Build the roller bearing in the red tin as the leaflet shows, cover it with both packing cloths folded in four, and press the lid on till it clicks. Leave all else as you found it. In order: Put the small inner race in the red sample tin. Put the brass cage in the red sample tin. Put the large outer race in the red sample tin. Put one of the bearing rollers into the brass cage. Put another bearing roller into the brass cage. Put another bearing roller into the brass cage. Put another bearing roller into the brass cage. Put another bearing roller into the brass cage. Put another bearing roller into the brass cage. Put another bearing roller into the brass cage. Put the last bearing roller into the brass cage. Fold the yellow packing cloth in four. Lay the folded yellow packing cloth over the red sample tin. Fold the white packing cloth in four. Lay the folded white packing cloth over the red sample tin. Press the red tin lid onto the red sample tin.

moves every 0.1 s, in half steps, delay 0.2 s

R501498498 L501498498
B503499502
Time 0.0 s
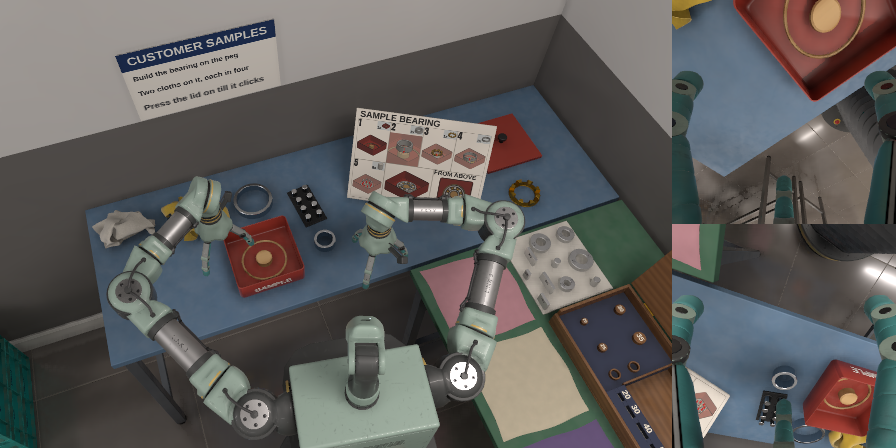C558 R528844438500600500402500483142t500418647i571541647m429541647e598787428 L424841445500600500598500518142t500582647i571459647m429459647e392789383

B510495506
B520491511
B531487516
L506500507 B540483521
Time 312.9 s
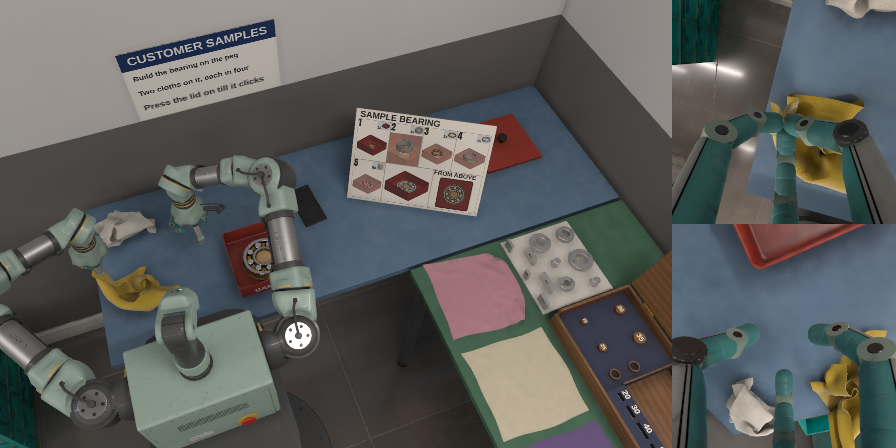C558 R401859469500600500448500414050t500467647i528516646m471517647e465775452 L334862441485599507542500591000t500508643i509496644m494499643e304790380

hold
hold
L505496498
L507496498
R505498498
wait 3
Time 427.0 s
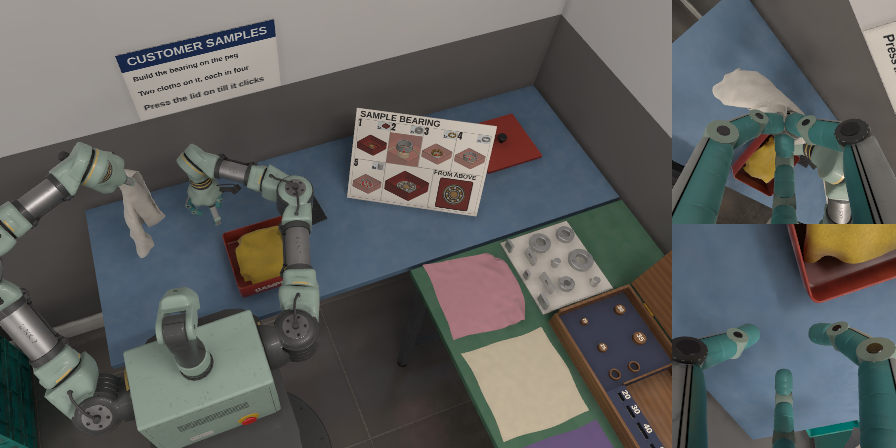C558 R410860485500600500451500413050t500467647i529517647m472516647e476806460 L369785462491585552484447584002t500510644i507497643m492496643e332744375

R506482496499488525500
R508478495500486530500
R511476493499486536500
R510474495501484539500
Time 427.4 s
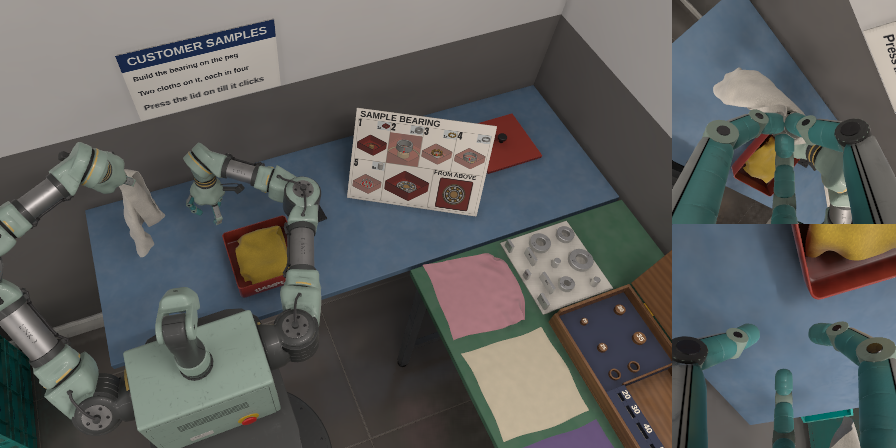C558 R410858485488599499456494411050t500467647i529517647m472516647e484809460 L369785462491585552485447584002t500510644i507497643m492496643e332744375

R510476495500484540500
R508476495499484542500
R507476494499484542500
R507476494499482542500
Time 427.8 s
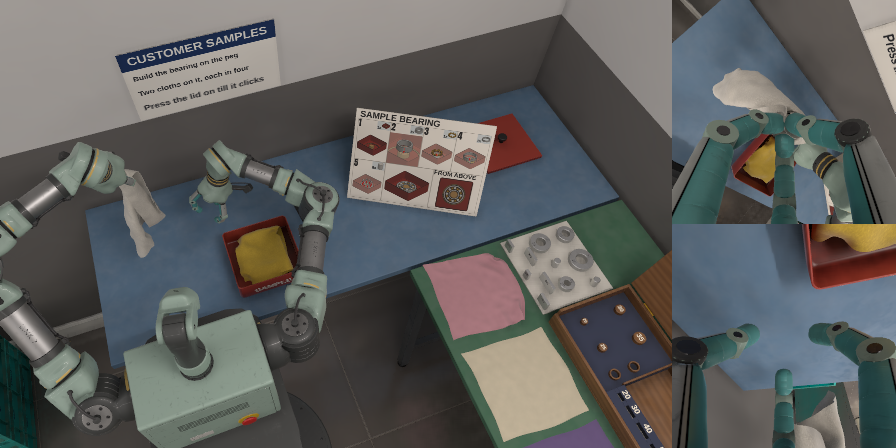C558 R411854484467594497466485407050t500467647i529517647m472516647e495815459 L369785462491585552485447584002t500510644i507497643m492496643e332744375

R505476493500482540500
R505478493500482540500
R503480492500484540500
R502480494501484543500t500499500m499501500
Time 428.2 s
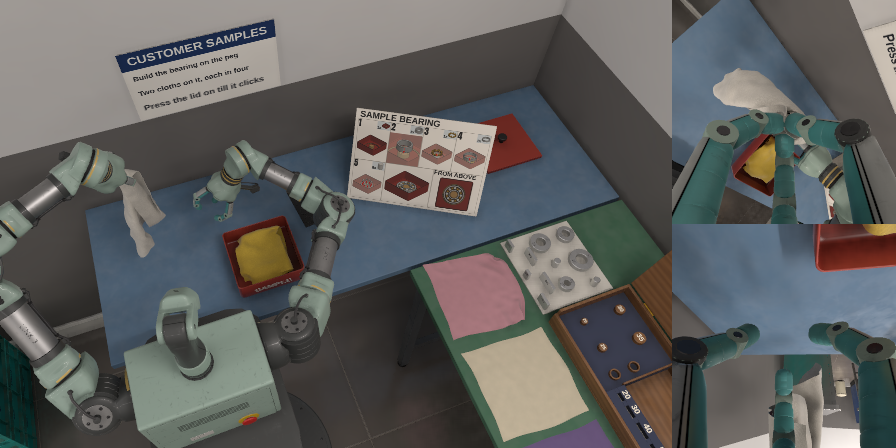C558 R412850484449585493478479405050t500467647i529517647m472516647e502820457 L369785462491585552485447584002t500510644i507497643m492496643e332744375

R499482491504486542500
R499482491506490543500
R498484489507492543500
R497484490509494544500
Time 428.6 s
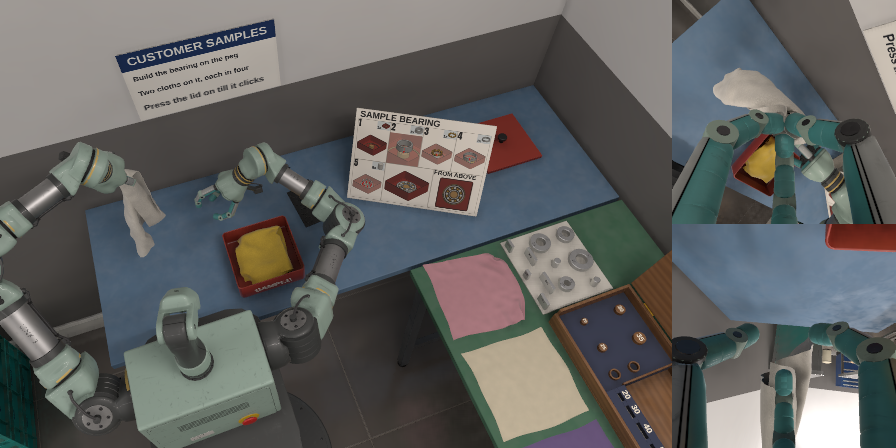C558 R412847483429569487495476403051t500466647i529517647m471517647e509830453 L369785462491585552485447584002t500510644i507497643m492496643e332744375

R495484490509494544500
R493484489510492542500
R494484487510492542500
R494484487510492542500
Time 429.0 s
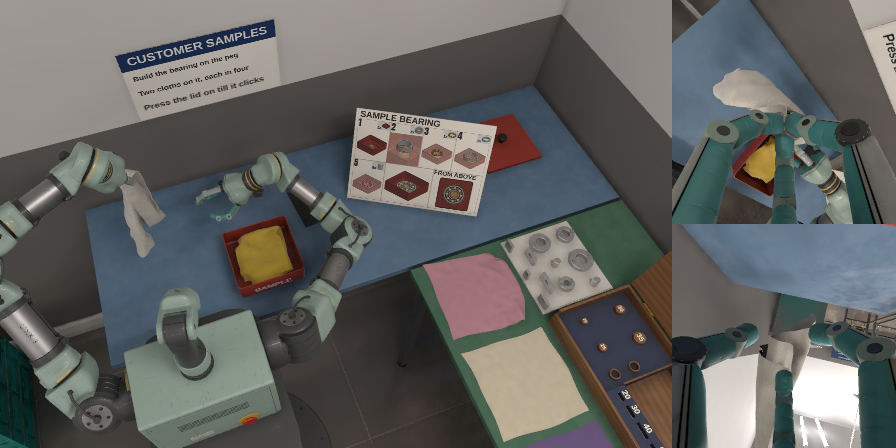C558 R411844481414550487504481402051t500466647i529517647m471517647e513840448 L369785462491585552485447584002t500510644i507497643m492496643e332744375

R492486488509494544500
R492486488509494544500i501501500
R492488488510494542500
R492490488509494540500
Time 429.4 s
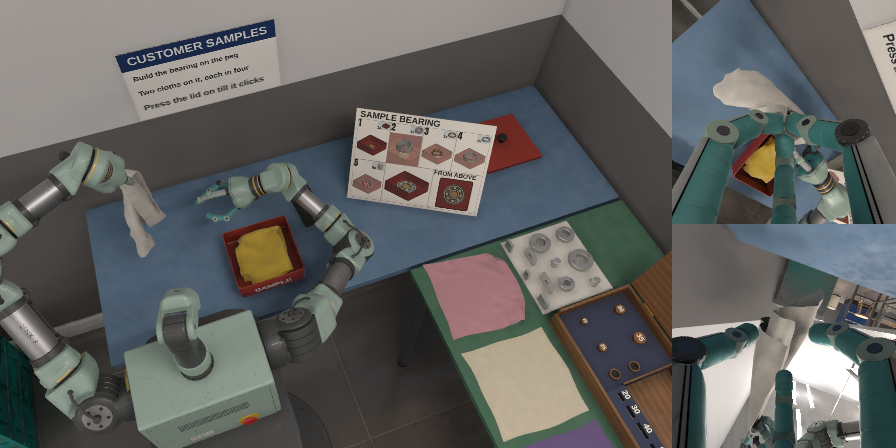C558 R409841480405528485512488401051t500466647i529517647m471517647e514850443 L369785462491585552485447584002t500510644i507497643m492496643e332744375

R491490490508494535500
R493492491507496528500
R494492493505498521500
R496494494503498514500
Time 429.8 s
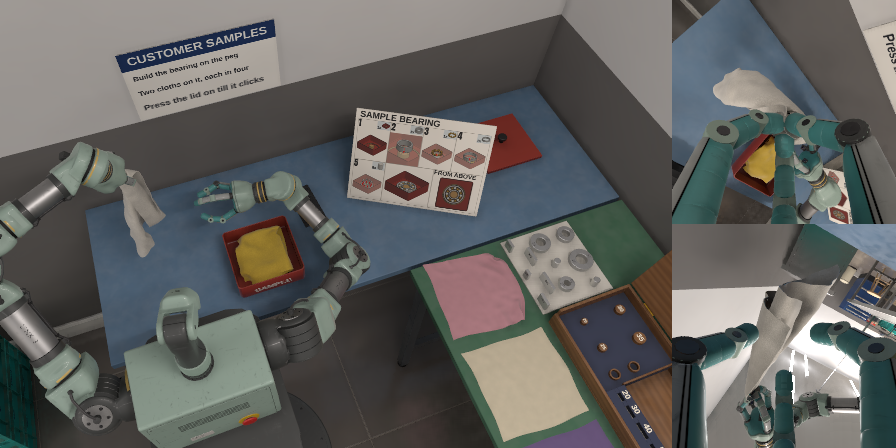C558 R408839478402507483517497402052t500466647i530518647m471517647e510859439 L369785462491585552485447584002t500510644i507497643m492496643e332744375

hold
hold
hold
hold
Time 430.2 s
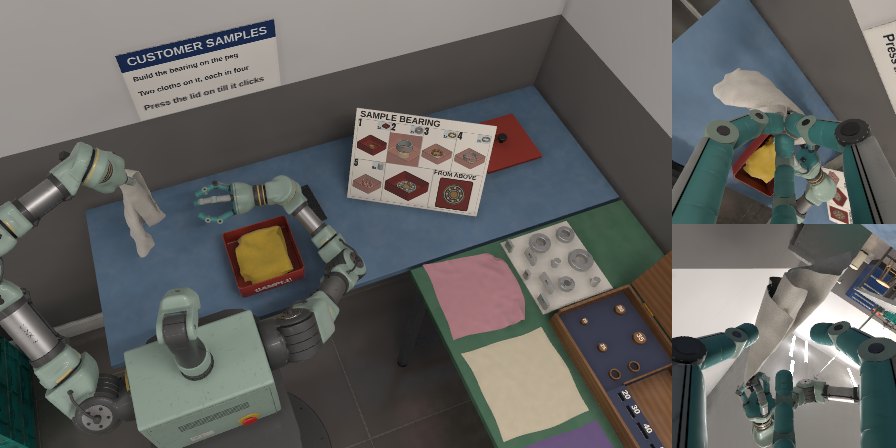C558 R407838478402500482518500402052t500466647i530518647m471517647e509861438 L369785462491585552485447584002t500510644i507497643m492496643e332744375

hold
hold
R498498495
hold
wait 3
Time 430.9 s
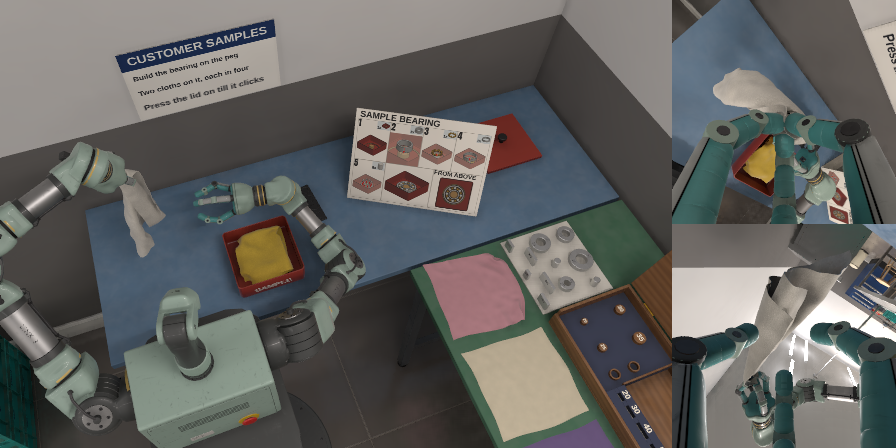C558 R407838478402500482518500402052t500466647i530518647m471517647e509861438 L369785462491585552485447584002t500510644i507497643m492496643e332744375

Re508486507
Re522466515
Re535450520
Re537442522
Re533440521
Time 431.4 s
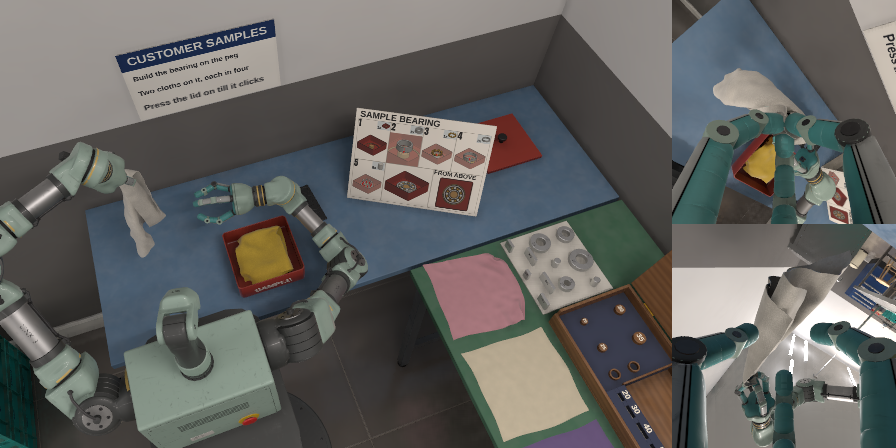C558 R407838478402500481519500402052t500466647i530518647m471517647e512857440 L369785462491585552485447584002t500510644i507497643m492496643e332744375

Re528440521
Re523442519
Re518442520
Re515444518
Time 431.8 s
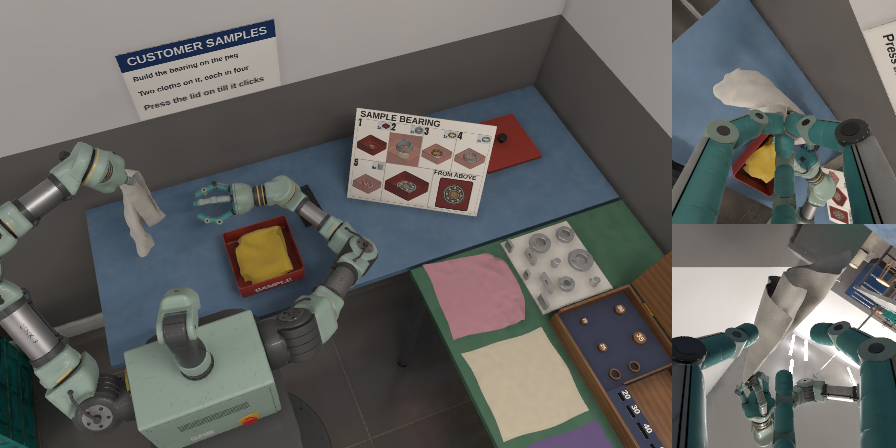C558 R407838478402500481519500402052t500466647i530518647m471517647e517850442 L369785462491585552485447584002t500510644i507497643m492496643e332744375

Re513444518
Re508446518
Re504446518
Re503446516
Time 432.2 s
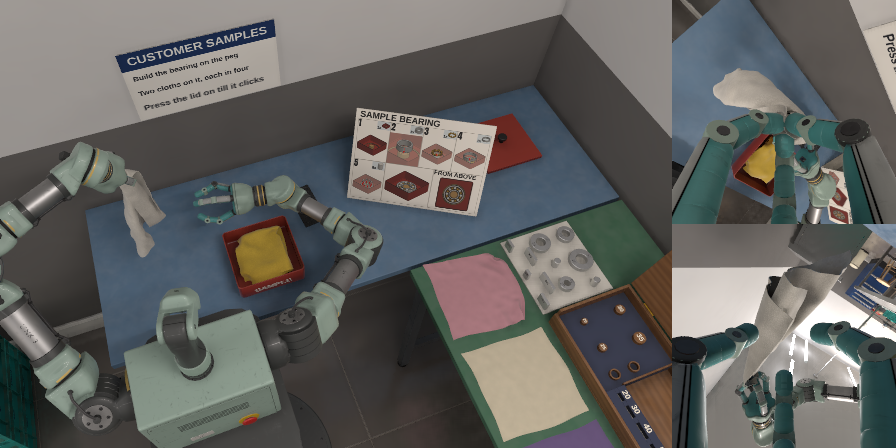C558 R407838478402500481519500402052t500466647i530518647m471517647e521838445 L369785462491585552485447584002t500510644i507497643m492496643e332744375

Re499454515
hold
R499498497
hold
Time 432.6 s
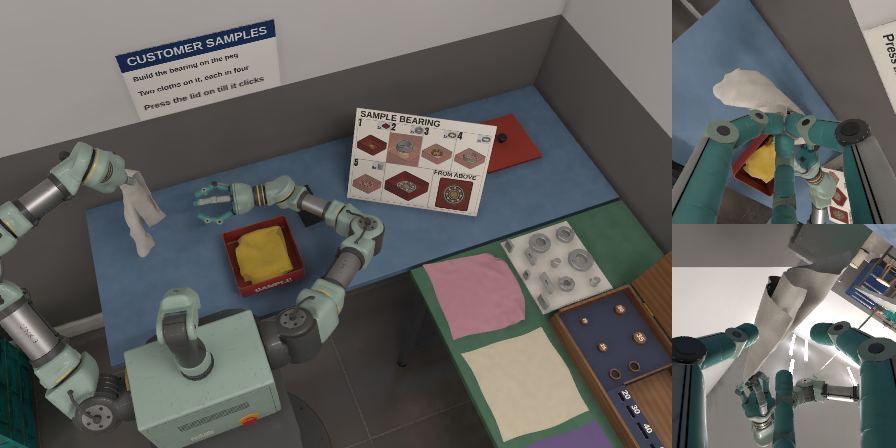C558 R407838478402500482518500402052t500466647i530518647m471517647e522830447 L370785462491585552485447584002t500510644i507497643m492496643e332744375

hold
R496496494500502500500 L500498496500494500500
R495494492500504500500 L500498494501488498500
R492492488500506500500 L503496492501480496500
R490492488500510500500 L503496492500476494500
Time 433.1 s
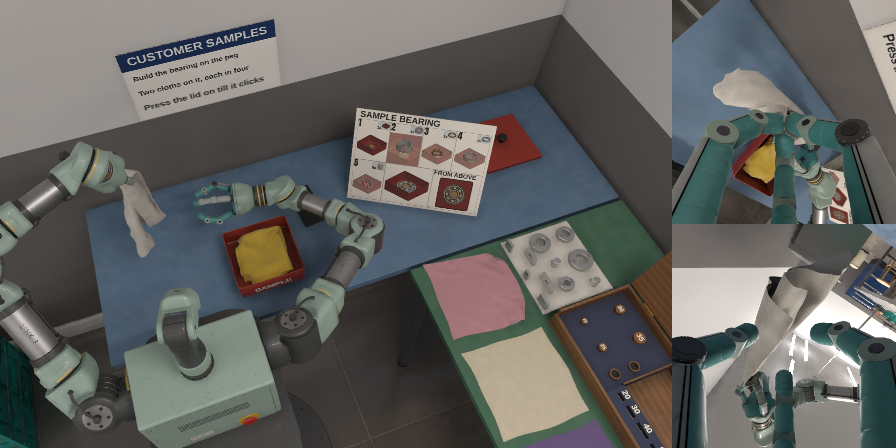C558 R407838478402500482518500402052t500466647i530518647m471517647e522830447 L369786462490585552483447583002t500510644i507497643m492496643e333744375

R485490484500510500500 L503496492501470492500
R483490483500512500500i500499500 L503498492501466492500
R481490482500514500500 L503498491501462492500e530486507
R482490480500514500500 L504498489501460492500
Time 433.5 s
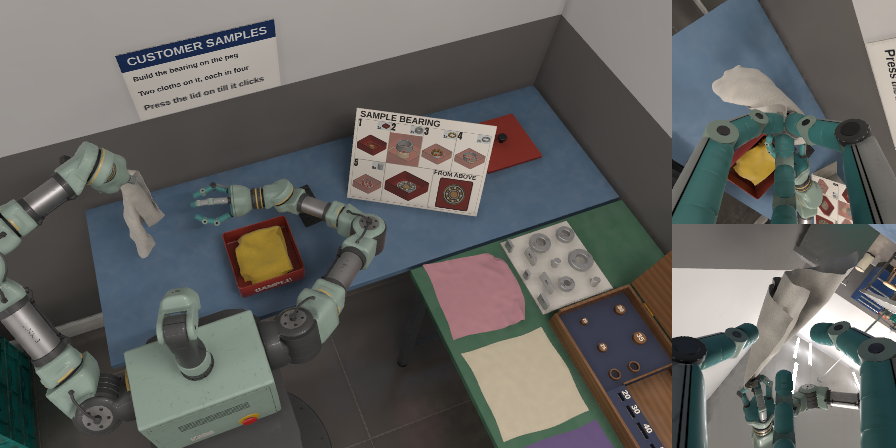C558 R405837476401500487513500401052t500466647i530518647m471517647e524830446 L370785461486585550469448580002t500510644i507497643m492496643e336742376

R480490480500516500500 L504496489502458490500
R480488478500516500500i499500500 L504496489502456490500
R478488479500516500500 L504496489502456490500
R478488479500516500500 L504496489502456490500
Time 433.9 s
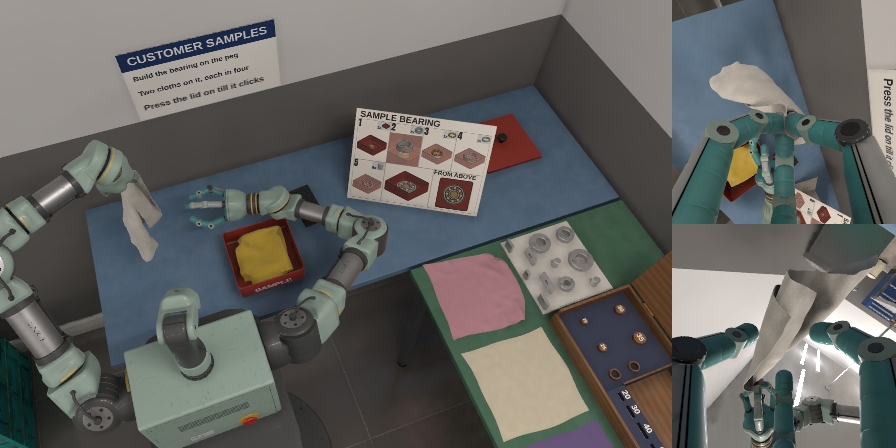C558 R402836473400500495505499400052t500466647i530517647m471517647e524831446 L371785460479586547449450570002t500510644i507497643m492496643e341740376

R478490479500514500500 L504496489502456490500
R480490480500514500500 L504498489502458490500
R482490480500514500500 L503498491502460490500
R482490480500514500500t500501500m501500500 L503496491502462490500
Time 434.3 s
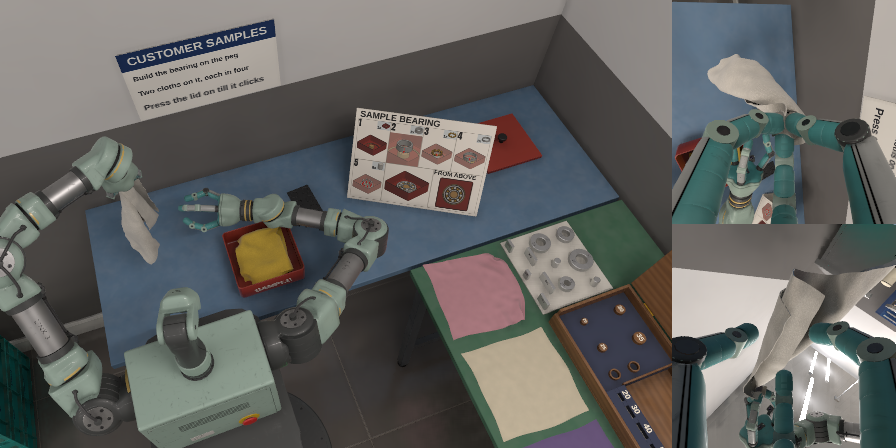C558 R399835471400500504496499400052t500466647i529517647m471517647e524831446 L371785458473587541430453554002t500510644i507497643m492496643e345738378

R484490481500512500500 L503496491501466492500
R485490484500512500500 L503496491501468492500
R488492487 L501498492500474494500
R490492488500508500500 L500498494500478494500
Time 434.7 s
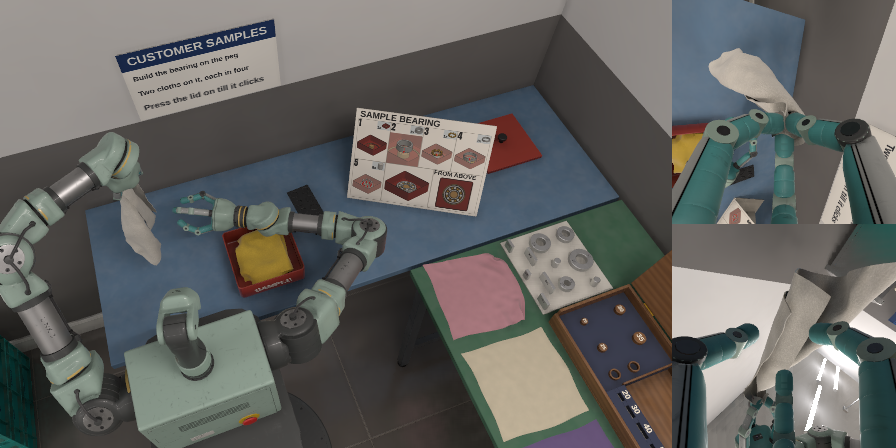C558 R396834469401500511489499401051t500467647i529517647m471517647e523831446 L372785457470588536419456539002t500510644i507497643m492496643e348737379

R492494493
hold
L500498496500498500500
hold
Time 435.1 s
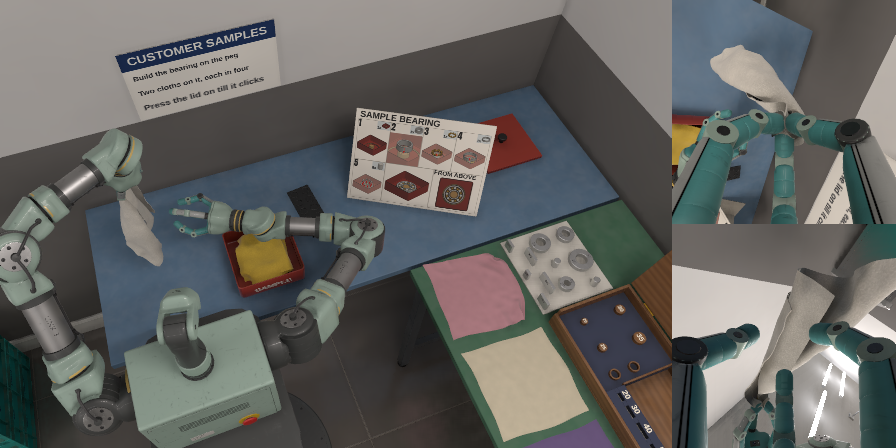C558 R395833467401500516484499401051t500467647i529517647m471517647e522832447 L372785456468589532413459528002t500510644i507497643m492496643e351737380

hold
L499496497
hold
hold
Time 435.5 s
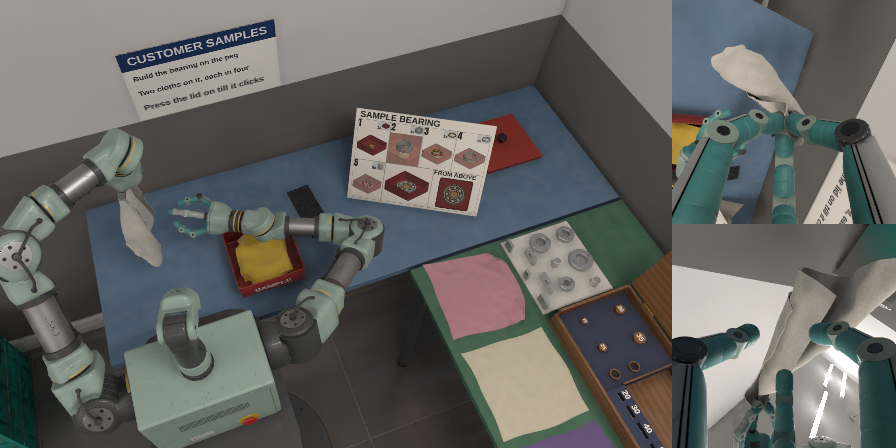C558 R394833467401500516484499401051t500467647i529517647m471517647e522832447 L373785456468589532413459527002t500510644i507497643m492496643e351737380

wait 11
R495498496
R488496498
R479496499
R470494500
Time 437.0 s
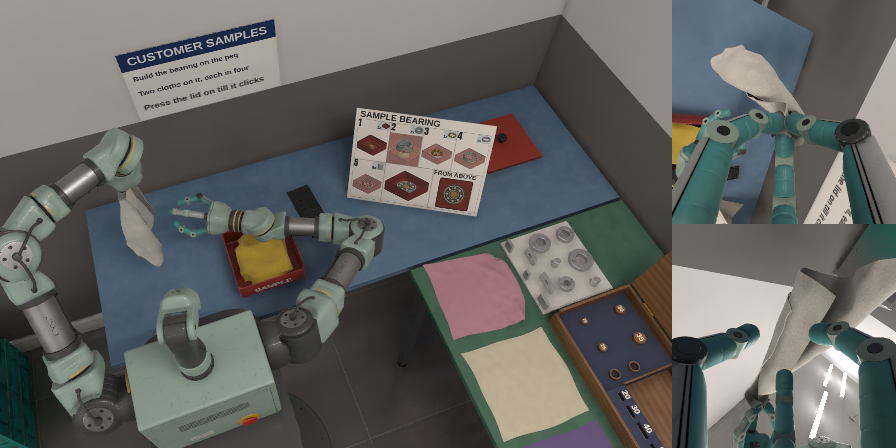C558 R394833467401500516484499401051t500467647i529517647m471517647e522832447 L373785456468589532413459527002t500510644i507497643m492496643e351737380

R458494499
R449492500
R442492502
R443492504
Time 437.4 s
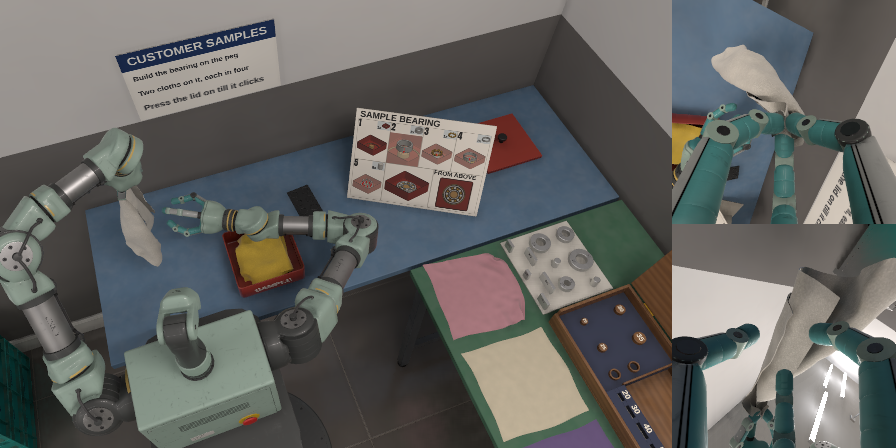C558 R388832468401500516484499401051t500467647i529517647m471517647e516832450 L372785456468589532413459527002t500510644i507497643m492496643e351737380

R448492502
R457494501
R468496499
R481496499
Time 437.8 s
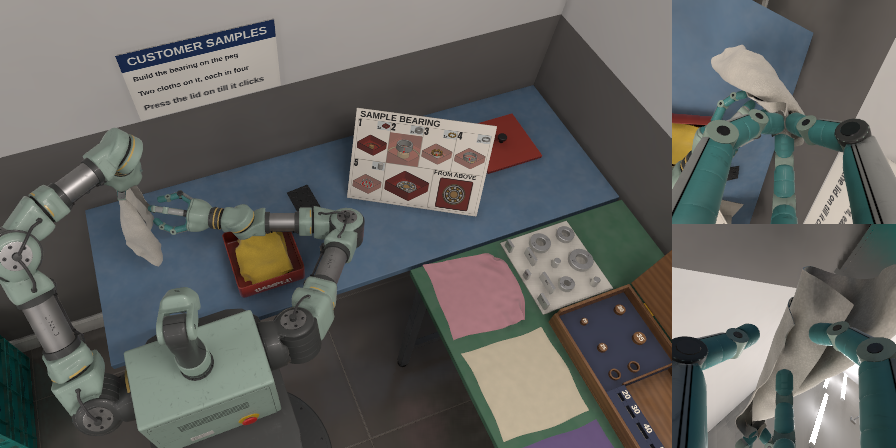C558 R380831469401500516484499401051t500467647i529517647m471517647e509831452 L372785456468589532413459527002t500510644i507497643m492496643e351737380

R490496498
hold
hold
hold
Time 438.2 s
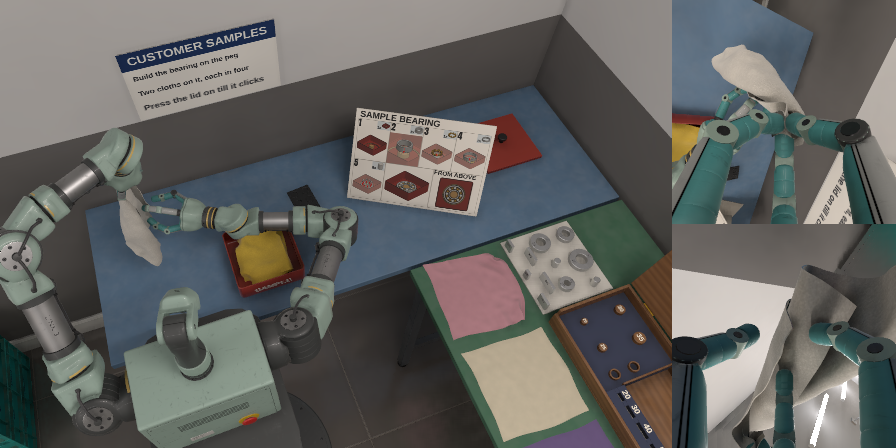C558 R377831469401500516484499401051t500467647i529517647m471517647e505831454 L372785456468589532413459527002t500510644i507497643m492496643e351737380

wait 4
R497498497
R494498498
R488498498
R485498499
R481496499
R478496501
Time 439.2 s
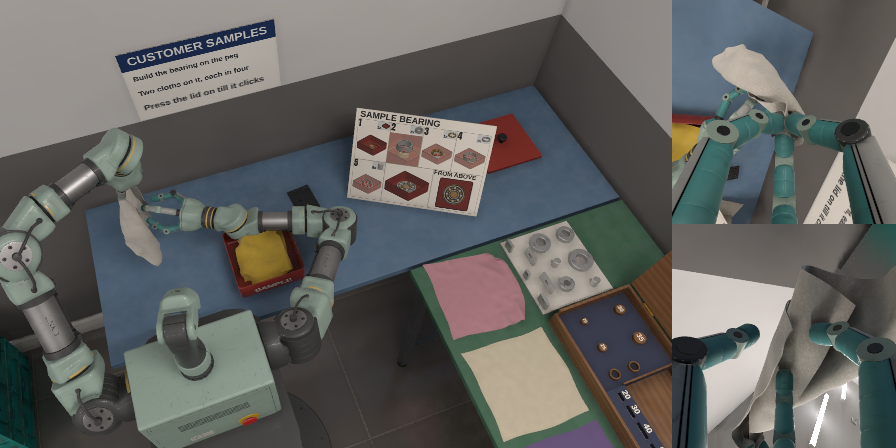C558 R376831469401500516484499401051t500467647i529517647m471517647e504831454 L372785456468589532413459527002t500510644i507497643m492496643e351737380

R478496501
R480498503
R482498504
R483498505
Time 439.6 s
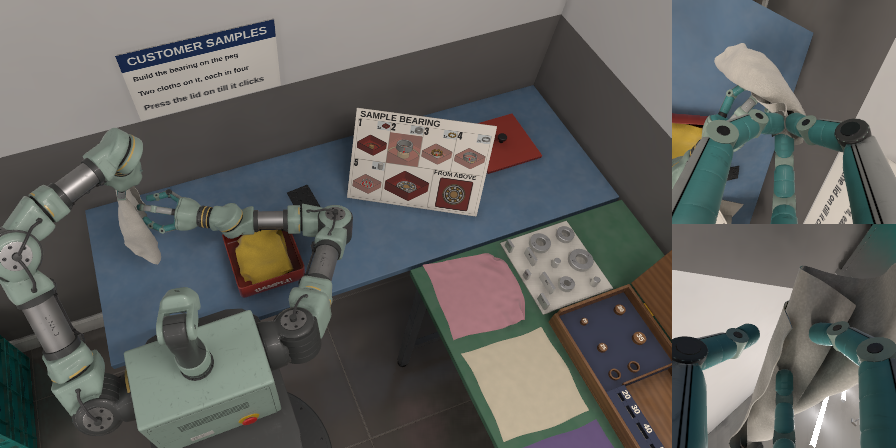C558 R373831469401500516484499401051t500467647i529517647m471517647e501831455 L372785456468589532413459527002t500510644i507497643m492496643e351737380

R487496501
R491496501
hold
hold
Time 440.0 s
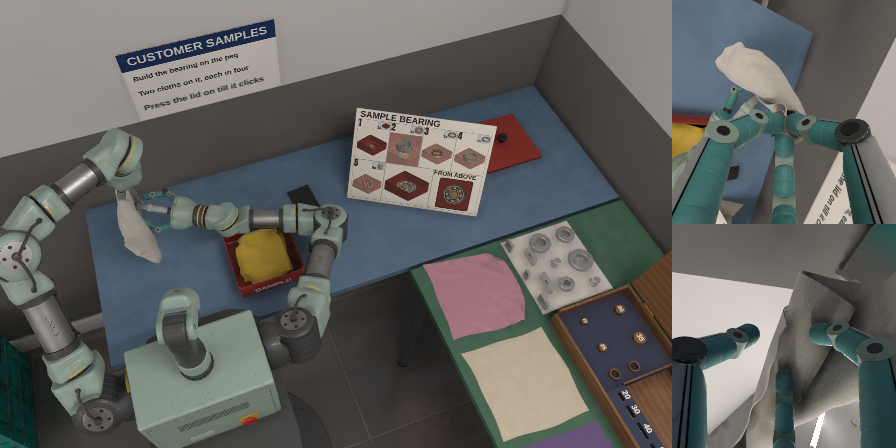C558 R370831470401500516484499401051t500467647i529517647m471517647e498831456 L372785456468589532413459527002t500510644i507497643m492496643e351737380

hold
hold
hold
hold
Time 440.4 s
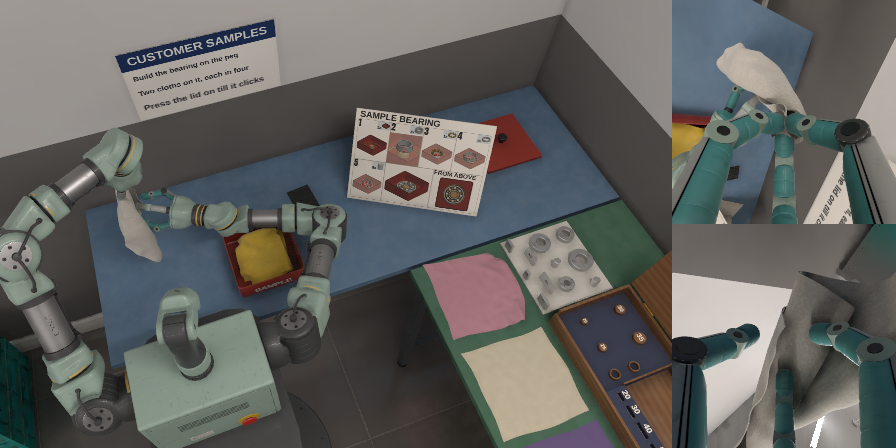C558 R369831471401500516484499401051t500467647i529517647m471517647e498831456 L372785456468589532413459527002t500510644i507497643m492496643e351737380

hold
hold
hold
hold
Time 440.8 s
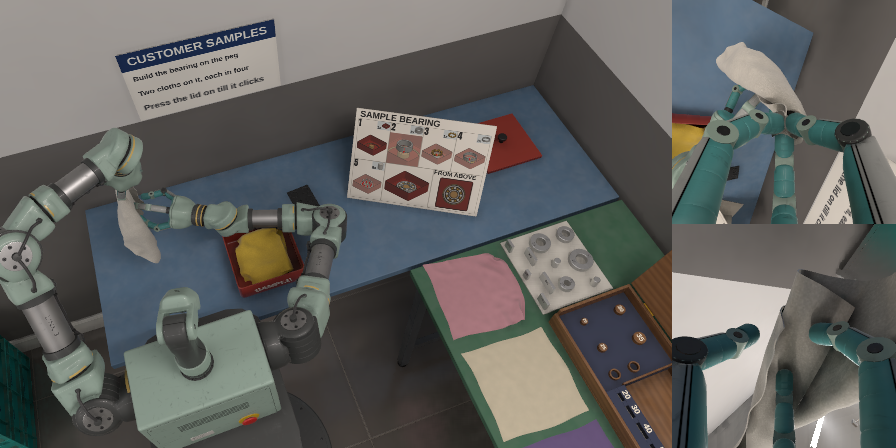C558 R369831471401500516484499401051t500467647i529517647m471517647e498831456 L372785456468589532413459527002t500510644i507497643m492496643e351737380

R499498497
Re496510499
Re495520496
Re496530492
Re495530492
Re495530492
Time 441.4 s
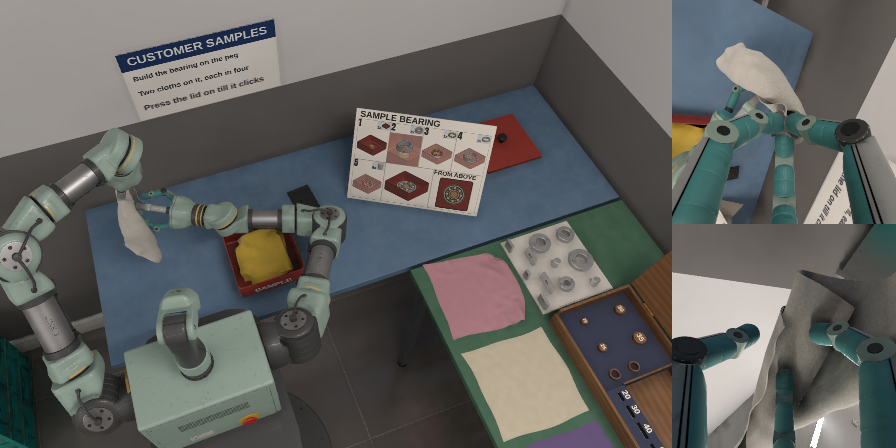C558 R369831471401500516484499401051t500467647i529517647m471517647e498832455 L372785456468589532413459527002t500510644i507497643m492496643e351737380

Re493532491
Re491534490
Re492536488
Re490538488
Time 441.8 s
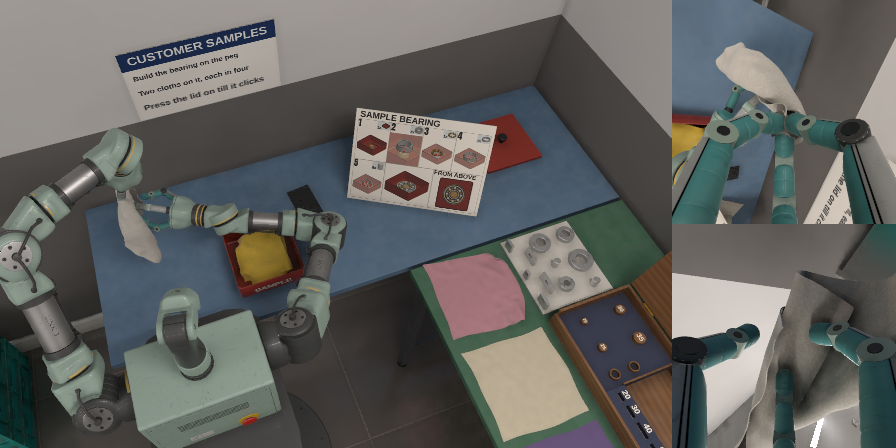C558 R369831471401500516484499401051t500467647i529517647m471517647e497839453 L372785456468589532413459527002t500510644i507497643m492496643e351737380

Re487542484
Re485548482
Re480554478
Re477556476
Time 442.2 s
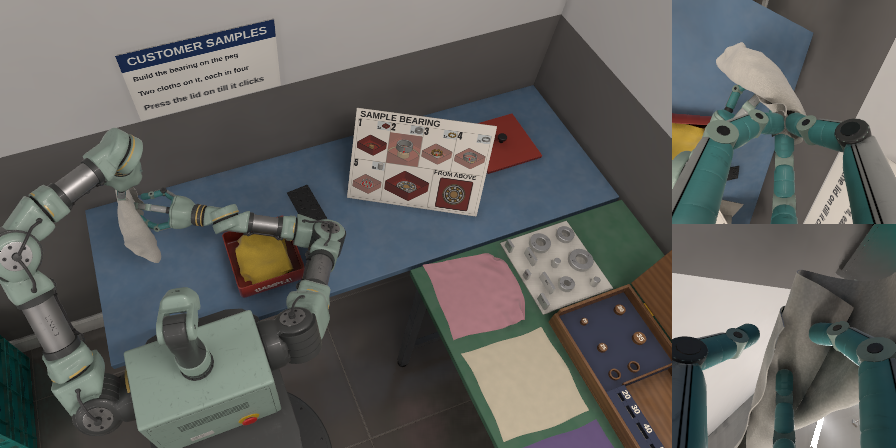C558 R369831471401500516484499401051t500467647i529517647m471517647e496844452 L372785456468589532413459527002t500510644i507497643m492496643e351737380

R508496495500500496500e488540481
R519496494499502491500e505514491 L500498496
R533494493497502486500e523490502 L500498494501498498500
R541496494494502483500e536474507 L501498492
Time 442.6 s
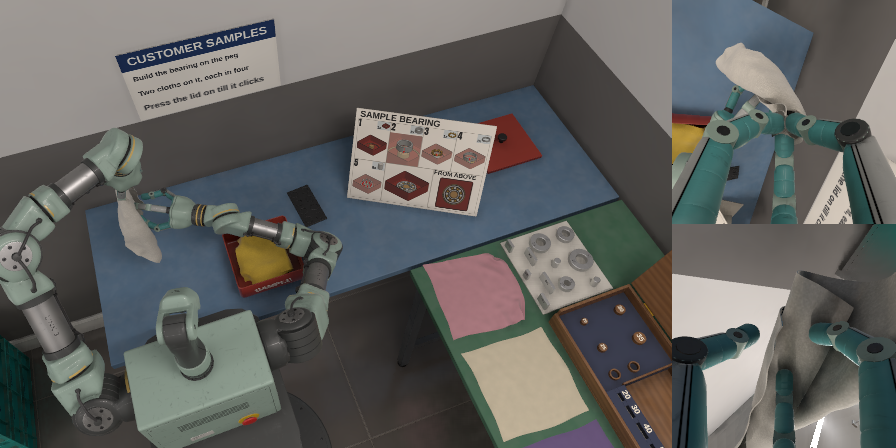C558 R370831470401502516484499401051t500467647i529517647m471517647e493853447 L372785456468589532413459527002t500510644i507497643m492496643e351737380

R548494492492502480500e543462512 L503498492501496498500
R553494494491504478500e548448514 L503498491501496498500
R559494496490504475500e553442513 L505500491499496497500
R562496500491504473500e555436512 L506500489500496496500
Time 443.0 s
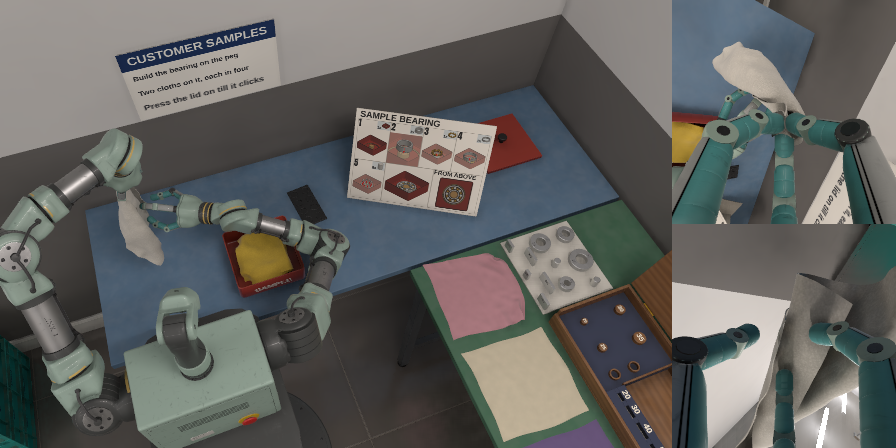C558 R378831470402513518482497402050t500467647i529517647m471517647e500849449 L373785456468590531412460525002t500510644i507497643m492496643e351737379

R566494501490504471500 L507502488500496496500
R567494503488504470500 L507504486500496496500
R568494506487504467500 L510504485499496497500
R569496511487504467500 L512504485501494498500
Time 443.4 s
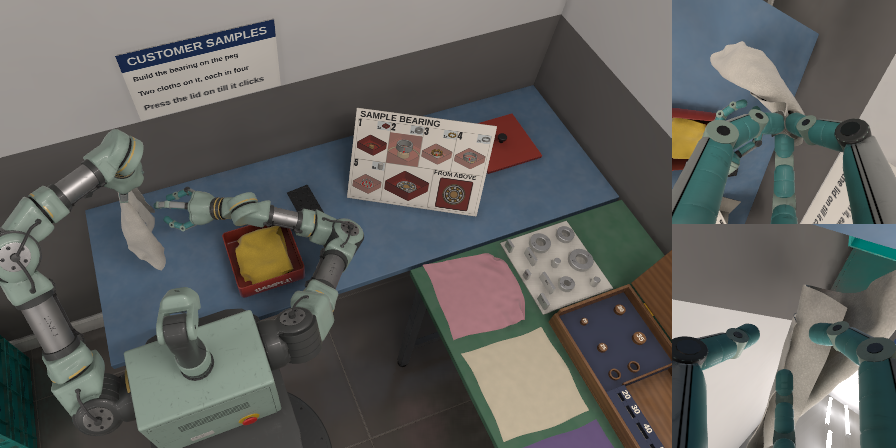C558 R389831471406529519478494403050t500467647i529517647m471517647e510837450 L374786454470590530410462523002t500510644i507497643m492496643e350737379

R570496513487504465500 L516506485501494498500
R570498518487504465500 L521510482500494496500
R570500524487504465500 L528514481500496496500
R568504529485504465500 L535516481500496496500
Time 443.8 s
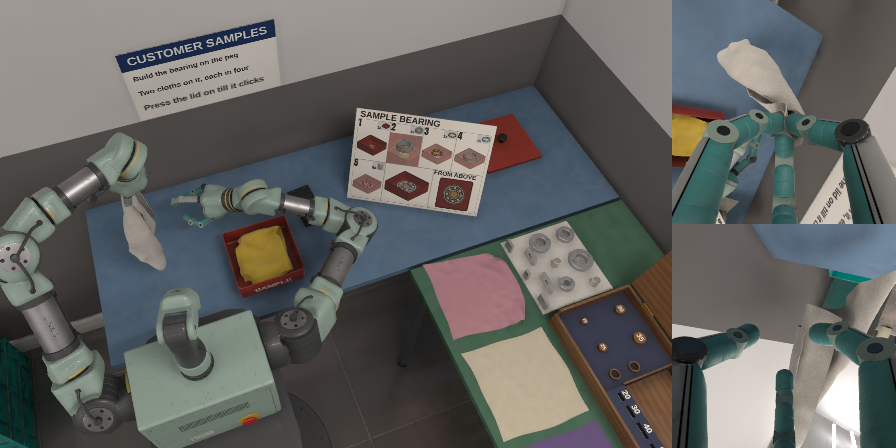C558 R400832473413546519475492404050t500467647i529517647m471517647e516828451 L376787453470591530409463521002t500510644i507497643m492496643e351737379

R567504533485504465500 L541520481500496496500
R563506536485504465500 L547522481500494496500
R560506539487504465500 L553524479500494496500
R557508542489504466500 L555524478
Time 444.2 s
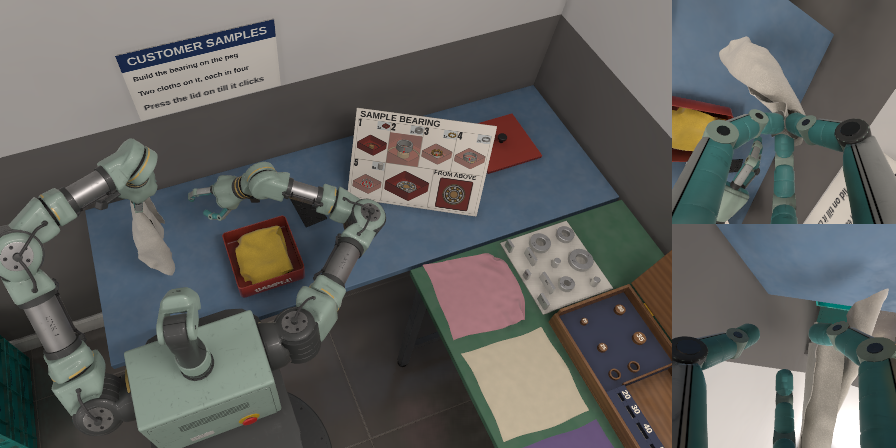C558 R413833479426565516470489405050t500467647i529517647m471517647e521816450 L383791449471592528408466518002t500510644i507497643m492496643e353737381

R554510544488504468500 L555526478500496496500
R550510544490504471500 L557528478500496496500
R546512543489504472500 L556528480
R542510543491504473500 L554526480501496498500
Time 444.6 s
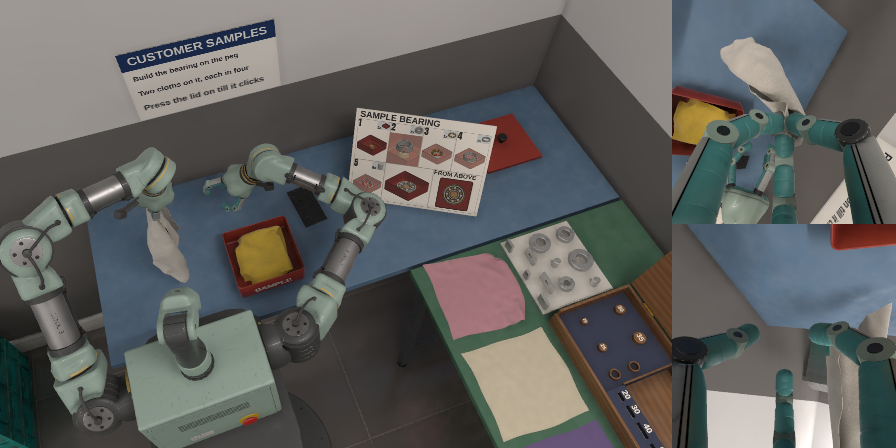C558 R423836487440579512466488407050t500467647i529517647m471517647e520810451 L393795446472592527407467516002t500510644i507497643m492496643e357738383

R537510539492502476500 L551522483501496498500
R533508538493502478500 L547520483
R527508531494502481500 L540518485500498496500
R520506527495502485500 L533516485
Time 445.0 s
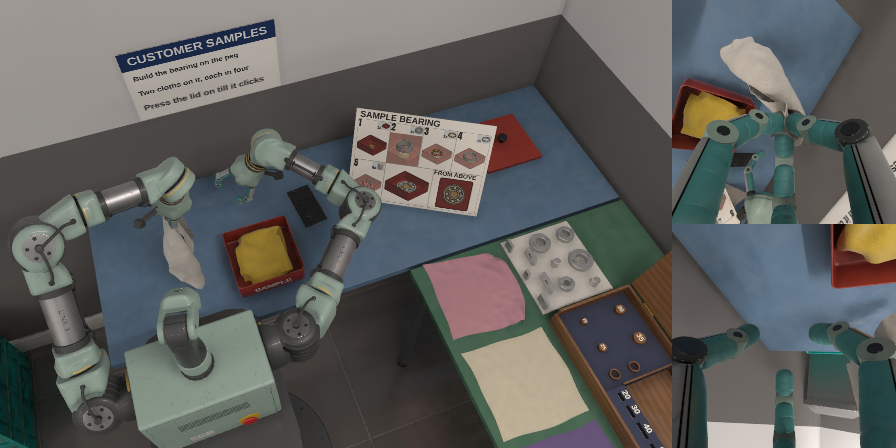C558 R430838494451587509463488408050t500467647i529517647m471517647e516806453 L402800444473592527406468514002t500510644i507497643m492496643e362738386

R513502518495502490500 L521510489
hold
L504498495500498500500
L500498496
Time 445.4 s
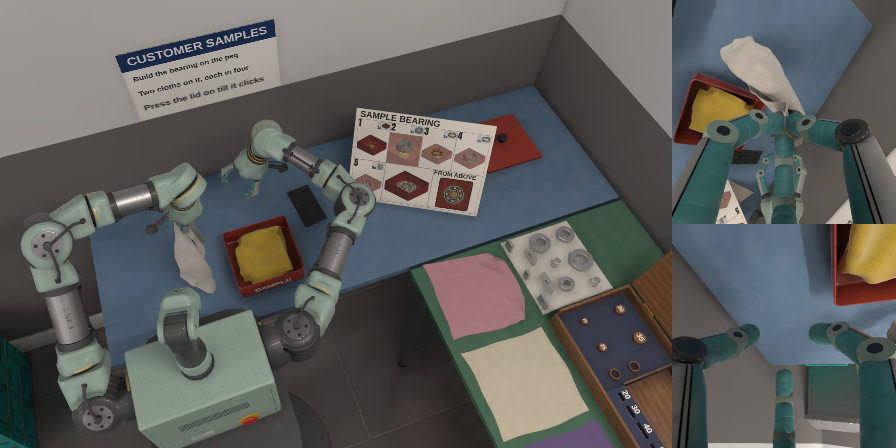C558 R433840498457590506461488409050t500467647i529517647m471517647e513804454 L407802443474593526406470513002t500510644i507497643m492496643e364739388

hold
hold
hold
hold
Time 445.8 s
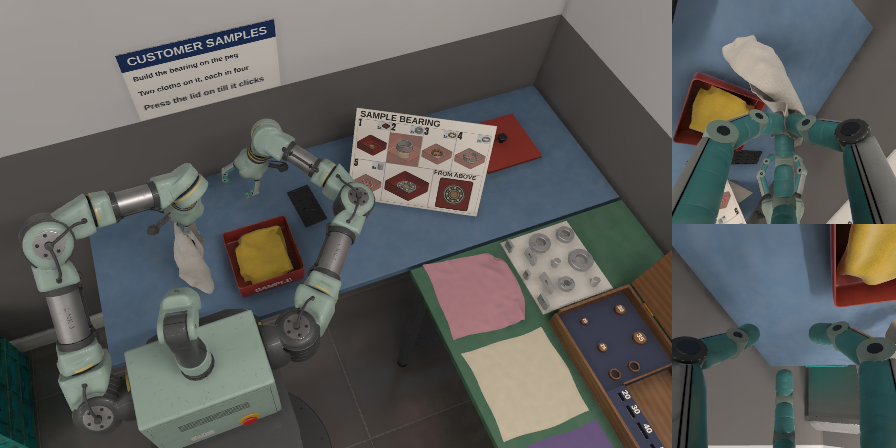C558 R433840498458590506461488409050t500467647i529517647m471517647e513804454 L407802442474593526406470512002t500510644i507497643m492496643e364739388

hold
L496498499
hold
hold
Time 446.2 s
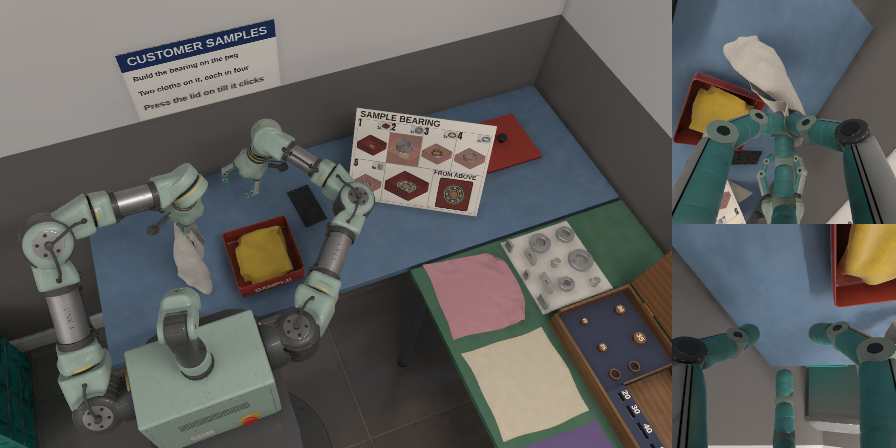C558 R433840498458590506461488409050t500467647i529517647m471517647e513804454 L407802442474593526406470513002t500510644i507497643m492496643e364739388

hold
hold
hold
hold
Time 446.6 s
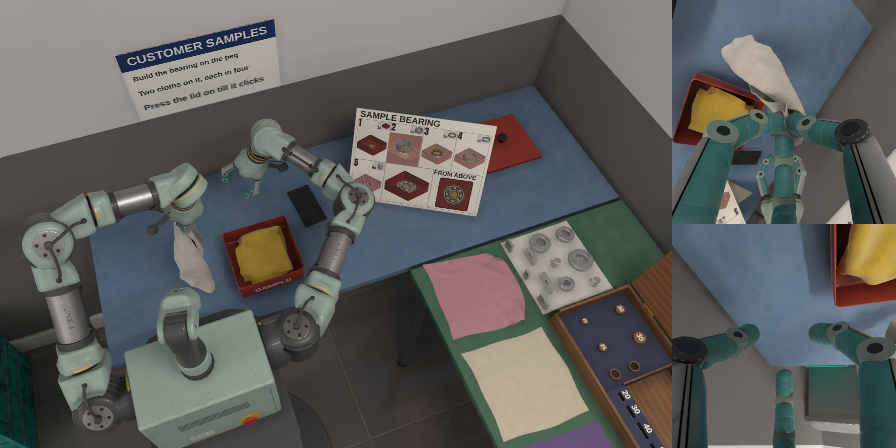C558 R433840498458590506461488409050t500467647i529517647m471517647e513804454 L407802443474593526406470513002t500510644i507497643m492496643e364739388

hold
hold
hold
hold
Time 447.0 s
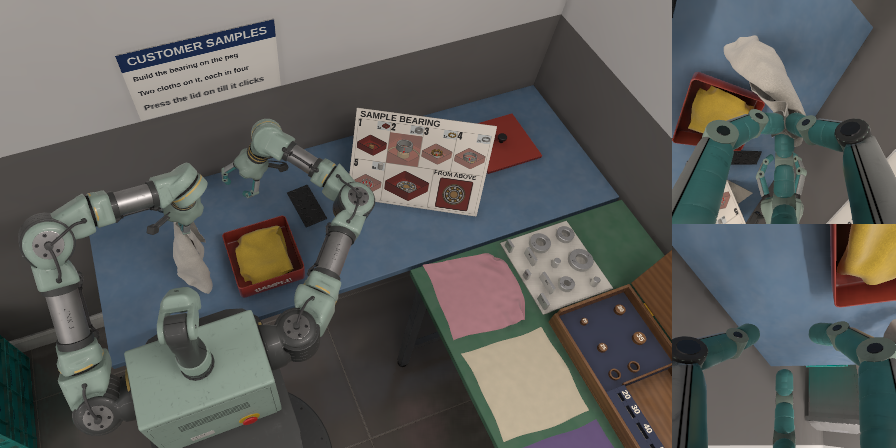C558 R433840498458590506461488409050t500467647i529517647m471517647e513804454 L407802443474593526406470513002t500510644i507497643m492496643e364739388

hold
hold
hold
hold
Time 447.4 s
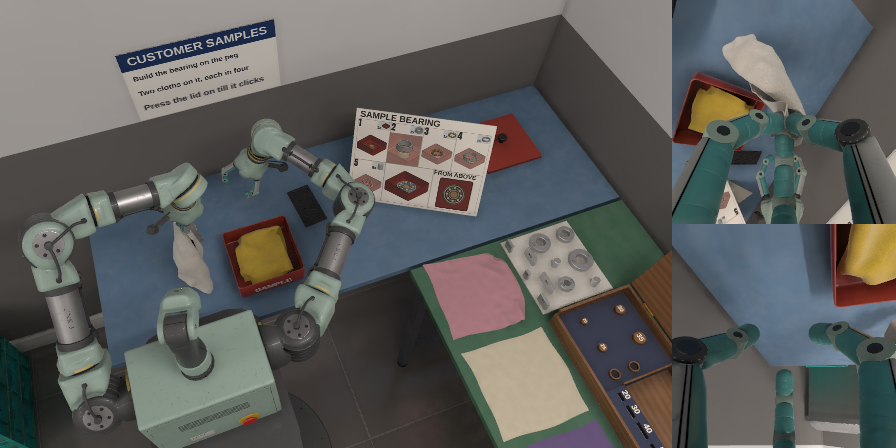C558 R433840498458590506461488409050t500467647i529517647m471517647e513804454 L407802443474593526406470513002t500510644i507497643m492496643e364739388

hold
hold
hold
hold
